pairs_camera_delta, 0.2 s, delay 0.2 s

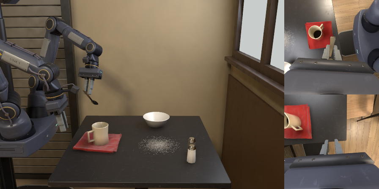R -309 129 1108, 18 94 28, -2 29 -96, 20. L -274 -13 1412, -12 98 -13, -96 -8 28, 12. Camera 1365, -1 -96 -29

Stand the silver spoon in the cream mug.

R: position x=+0 y=+0 z=+0 | L: position x=+42 y=+6 z=-99 rotation rx=-15.8 ry=-1.7 rz=+4.2 grip=-12
